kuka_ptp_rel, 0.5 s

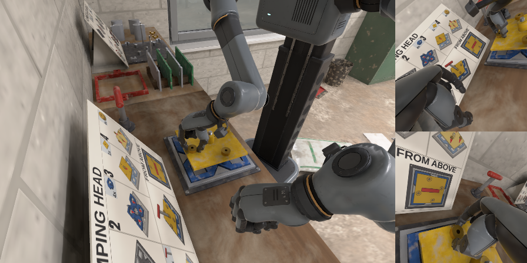R joints 90 -1 -110 54 83 -86 143, 605 56 859, 0 0 -100, 39 -92 0, 10, tips 17 28 123, 25 64 124, 6 45 63, -14 43 56. L joints 70 58 -99 43 -23 53 96, 686 327 915, 0 0 -100, -57 82 0, 24, tips 17 -19 124, 26 -74 125, 6 -44 75, -13 -41 66. Torso joints 688. Camera 906 402 1324, -51 -55 -66, -75 66 2

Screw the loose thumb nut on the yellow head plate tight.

R: PTP_REL {A1 1.87, A2 5.15, A3 -1.86, A4 10.17, A5 -5.95, A6 6.28, A7 -4.41}
R: GRIP(0.0)
R: SET_thumb({thumb_x -5.4, thumb_y -17.8, thumb_z 5.2})
R: SET_index({index_x 1.0, index_y 15.4, index_z 4.5})
L: PTP_REL {A1 -0.03, A2 -0.25, A3 -0.03, A4 -0.39, A5 0.08, A6 0.14, A7 -0.06}
L: GRIP(24.0)
